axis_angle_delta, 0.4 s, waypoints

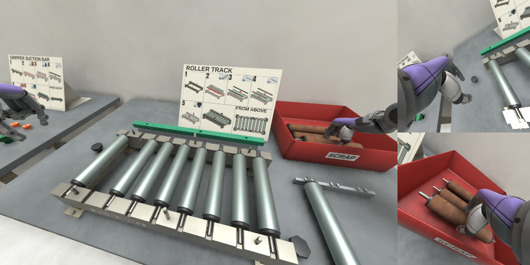R 569 -497 858, 0 0 -100, 98 -18 0, 20, tips 14 22 124, 14 69 125, 7 45 63, -10 43 56. L 459 404 1012, 0 0 -100, -100 0 0, 26, tips 15 -18 124, 15 -76 125, 7 -43 74, -10 -40 66. Base. Head 0 39. Camera 203 0 1204, 78 0 -63, 0 -100 0

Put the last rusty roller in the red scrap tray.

right position: 0.0 0.0 -0.8; rotation: -0.48 -0.87 0.15 0.1; gripper: 0.5; thumb: 0.3 2.9 -0.9; index: 0.5 -2.7 -1.0; middle: 0.0 0.0 0.0; ring: 0.0 0.0 0.0
left position: 0.0 0.0 0.0; gripper: 2.6; thumb: 0.0 0.0 0.0; middle: 0.0 0.0 0.0; ring: 0.0 0.0 -0.1
base: 0.0 0.0 0.0
